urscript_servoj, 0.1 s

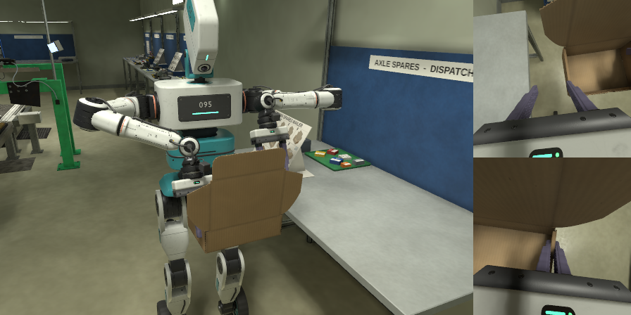R joints 101 32 -113 107 71 -64 76, 520 -115 134, 37 3 -93, 9 -100 0, 9. L joints 98 52 -88 137 77 -92 91, 394 183 228, 38 3 -93, 10 -100 0, 75. Torso joints 403. Base. Camera 1411 -322 700, -89 31 -34, 33 94 0
servoj([1.7552, 0.5539, -1.9701, 1.8654, 1.2414, -1.1192, 1.3316]) # right
rq_move(238) # right
servoj([1.7067, 0.8999, -1.5442, 2.3988, 1.3379, -1.6046, 1.5898]) # left
rq_move(105) # left
set_torso([0.403])
set_base([0.000, 0.000, 0.0000])

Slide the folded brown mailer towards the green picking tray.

servoj([1.7540, 0.5560, -1.9687, 1.8626, 1.2451, -1.1156, 1.3270]) # right
rq_move(255) # right
servoj([1.7059, 0.8993, -1.5448, 2.3956, 1.3381, -1.6037, 1.5875]) # left
set_base([-0.046, 0.000, 0.0013])
